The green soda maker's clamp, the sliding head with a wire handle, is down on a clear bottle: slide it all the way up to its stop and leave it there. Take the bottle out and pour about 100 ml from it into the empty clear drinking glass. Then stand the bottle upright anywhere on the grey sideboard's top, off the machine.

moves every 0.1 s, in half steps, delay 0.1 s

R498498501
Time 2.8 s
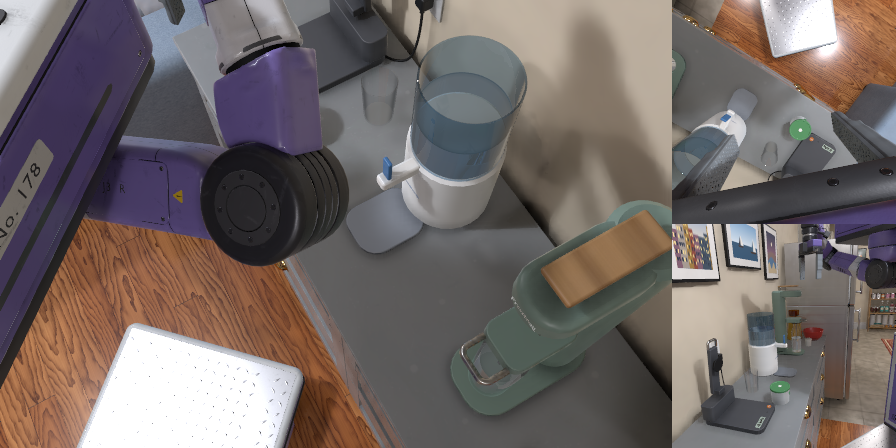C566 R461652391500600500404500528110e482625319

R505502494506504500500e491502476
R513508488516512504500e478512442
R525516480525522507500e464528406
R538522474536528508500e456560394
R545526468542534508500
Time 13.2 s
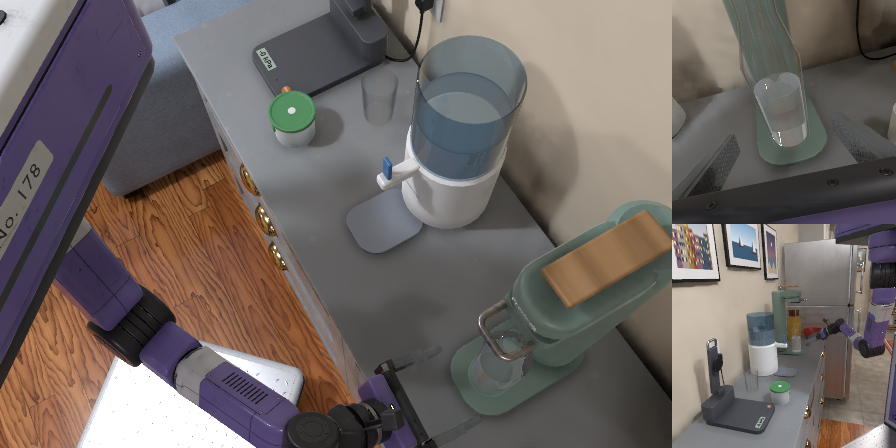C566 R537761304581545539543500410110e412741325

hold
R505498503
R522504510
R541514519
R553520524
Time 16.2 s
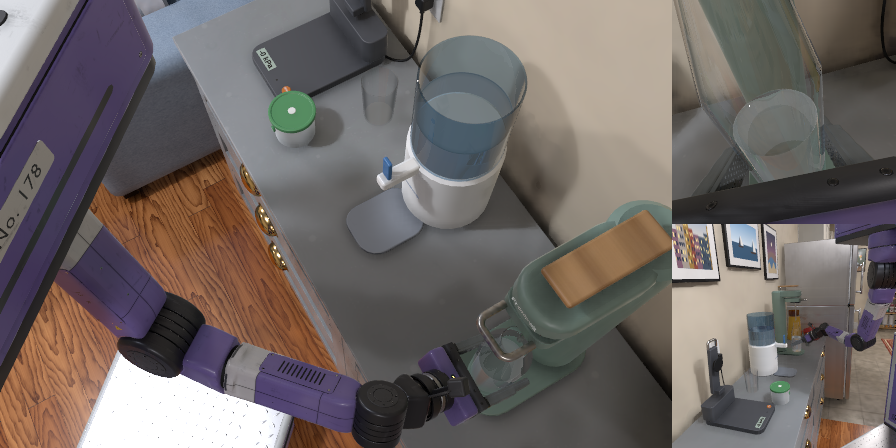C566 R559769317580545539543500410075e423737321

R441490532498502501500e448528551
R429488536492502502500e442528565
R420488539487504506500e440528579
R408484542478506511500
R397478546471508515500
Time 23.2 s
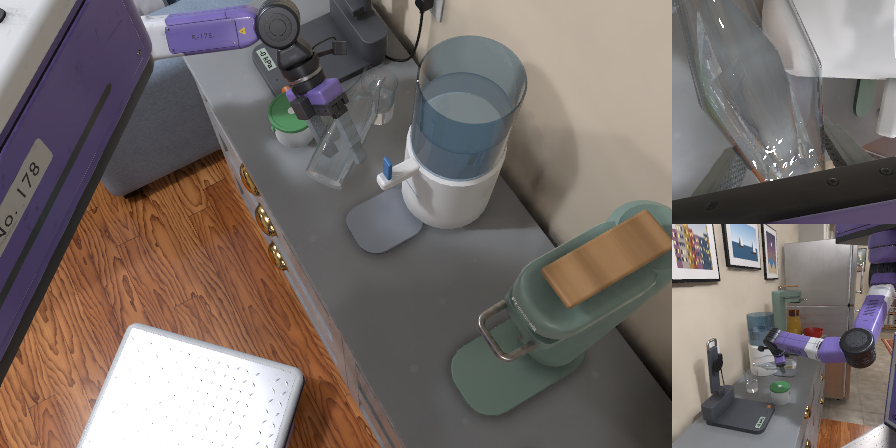C566 R495763407541577451559437450075e382707426

R498474499525500486500
R498476499525500486500
R494482495527502486500
R491490492528502483500
R486502489530502481500
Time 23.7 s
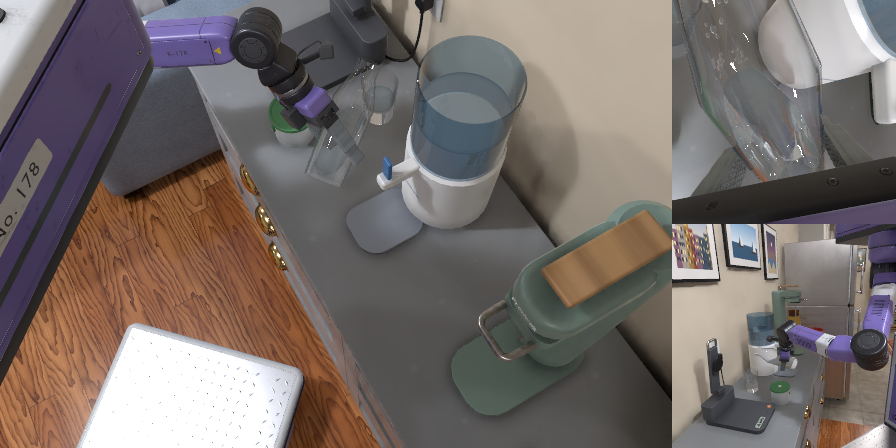C566 R495758407552581472551444434075e373707424

R483508486532504480500
R483510484532504480500
R483510486530504481500
R486506489523504485500
R491502492514502492500
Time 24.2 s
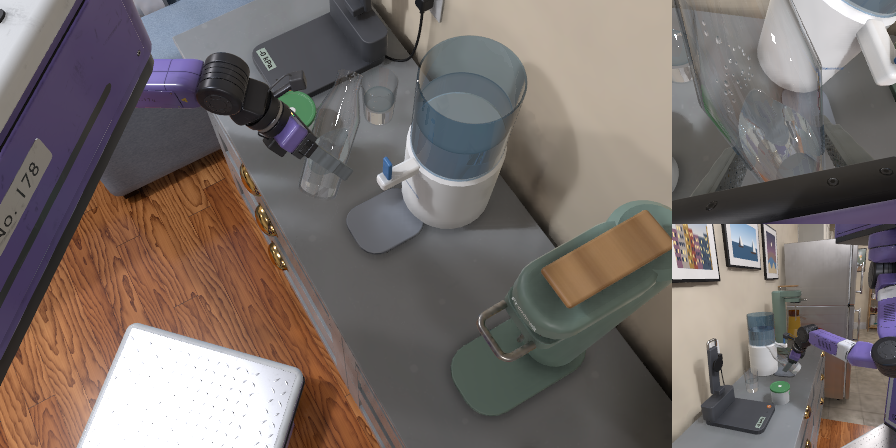C566 R490761404566575493539458418075e360714413

R494500495
R499498496502500499500
hold
hold
hold
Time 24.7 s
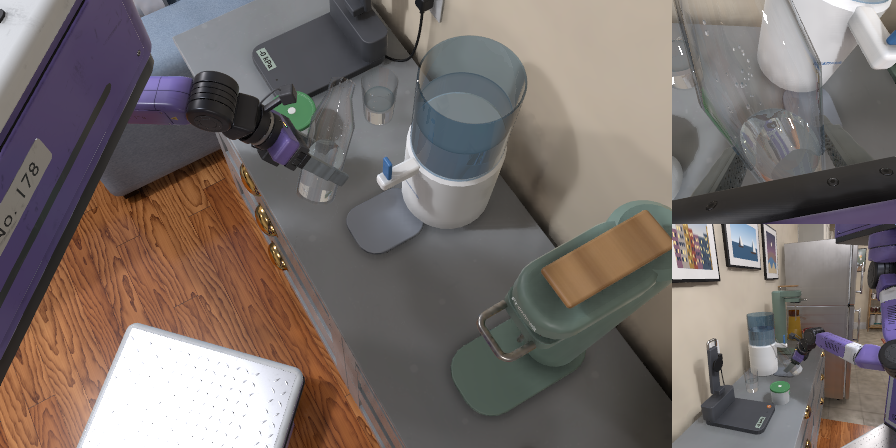C566 R490762403568574496538461416075e359715411

hold
hold
hold
R499496498508502493500
R499496498519502488500
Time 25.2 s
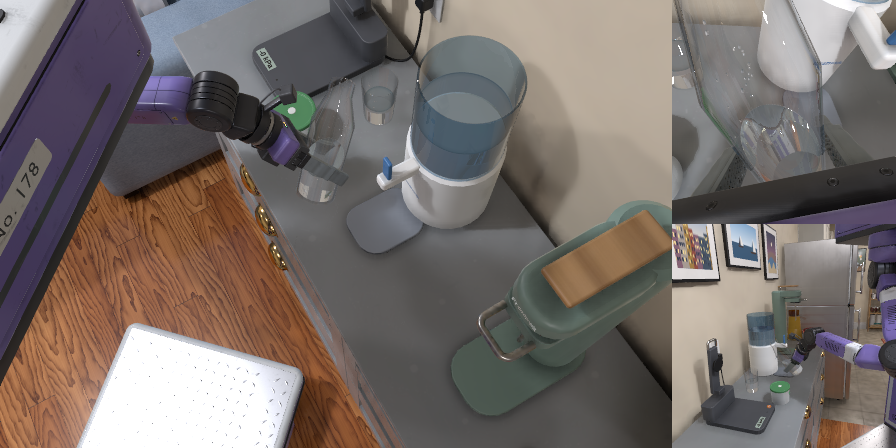C566 R490762403568573497538461416075e358715410

R499496496526502484500
R499496496530504483500
R497496497532504482500
R497496497532504482500
R496496495532504482500
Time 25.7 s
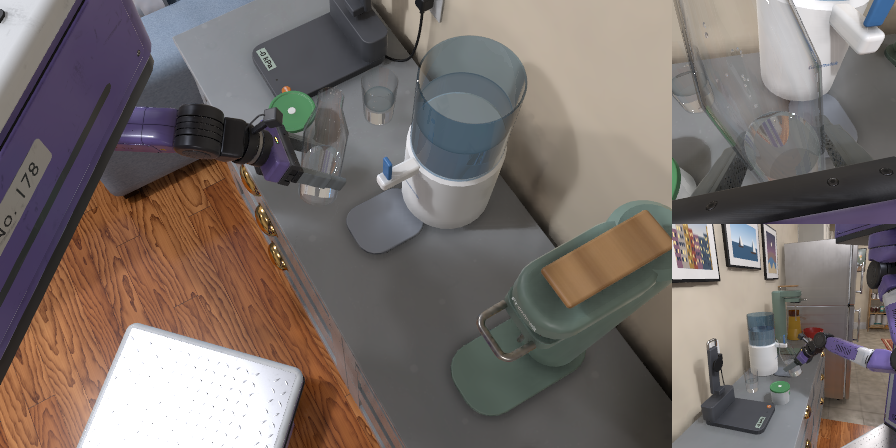C566 R489762403579561513530481407075e350721397

R496500495530504483500
R499516496525504484500
R499532496519502488500
R499538496511502495500
R499536496
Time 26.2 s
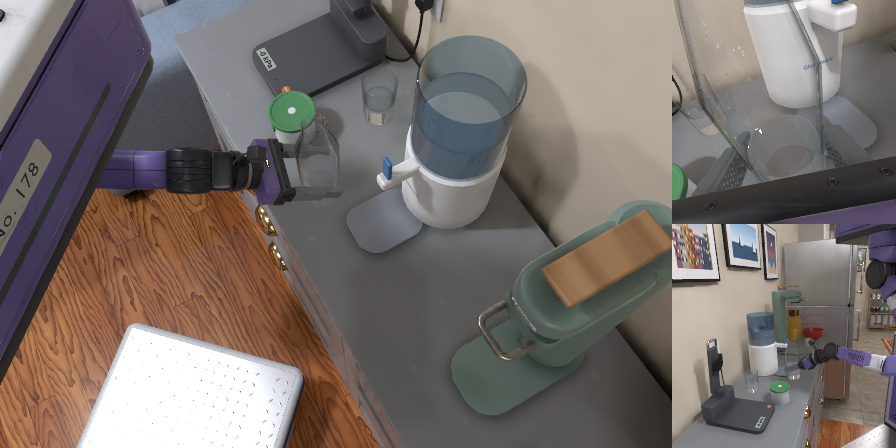C566 R489767402586545523526500403075e346725383

R499530498
R500520500
hold
R498500499
hold
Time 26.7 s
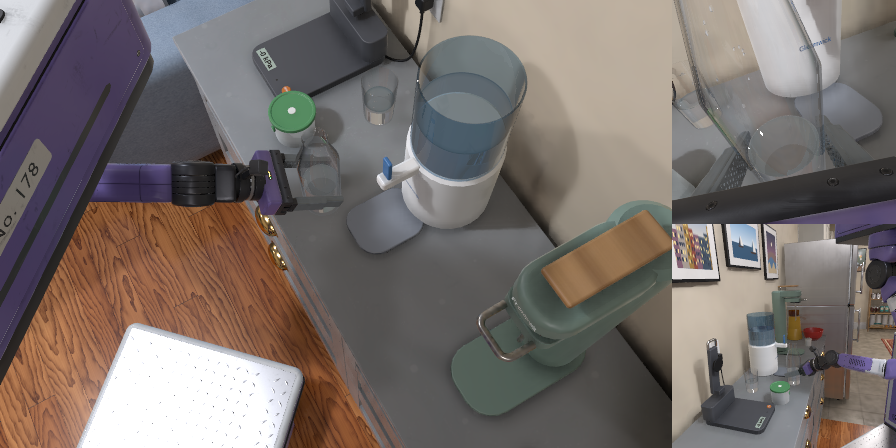C566 R489773402586545523526500403075e346726382

hold
R500500500500500500526
hold
hold
hold
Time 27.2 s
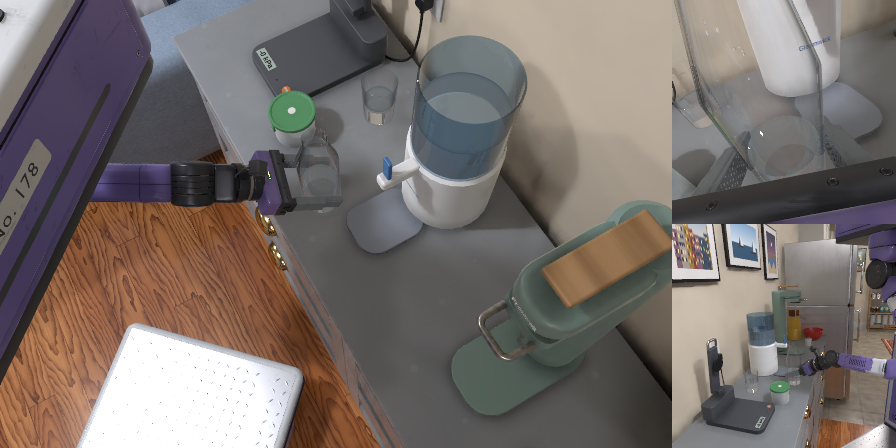C566 R489773402586545523526500403088e346726382

hold
hold
R497498497500500500504
R477494492
R457490488500500500504
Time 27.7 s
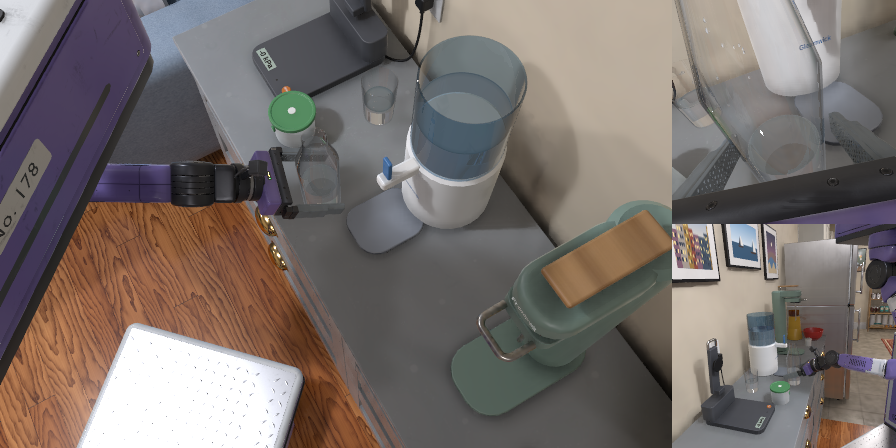C566 R489773402586545523526500403105e346726382

R443488486
R439484485
R437474483
R437468483e440456468
R445470485e450460471
